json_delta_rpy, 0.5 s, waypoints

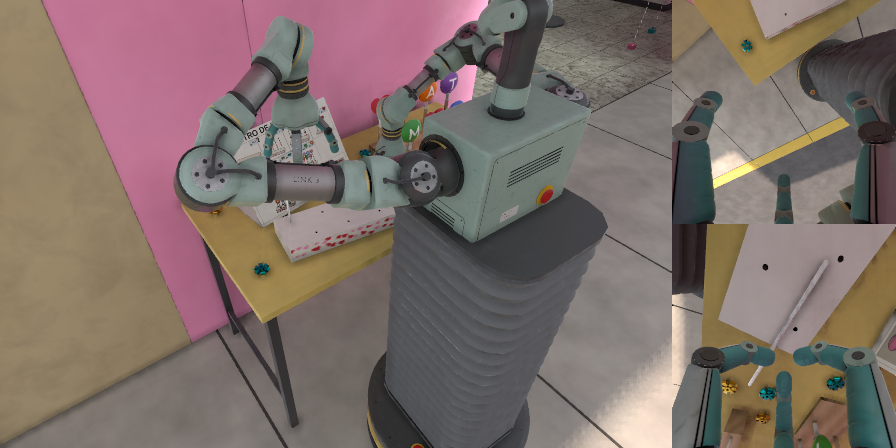R 466 -79 123, 0 0 -100, 99 -15 0, 23, tips 0 -19 132, 17 10 133, -17 10 133. L 242 340 469, 0 0 -100, 0 -100 0, 142, tips 0 82 147, 71 -41 147, -71 -41 147. Base. Camera -475 684 988, 65 -38 -66, -54 -84 -4

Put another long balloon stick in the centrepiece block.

{"right": {"position": {"x": -0.4, "y": -0.3, "z": -67.4}, "rotation": {"roll": -0.1, "pitch": 0.1, "yaw": -0.6}, "grip": 0.17, "thumb": {"thumb_x": 0.0, "thumb_y": -0.1, "thumb_z": 0.0}, "index": {"index_x": 0.2, "index_y": -0.1, "index_z": -0.2}, "middle": {"middle_x": -0.1, "middle_y": -0.1, "middle_z": -0.2}}, "left": {"position": {"x": 0.3, "y": 0.1, "z": -0.1}, "rotation": {"roll": 0.1, "pitch": 0.0, "yaw": 0.0}}}
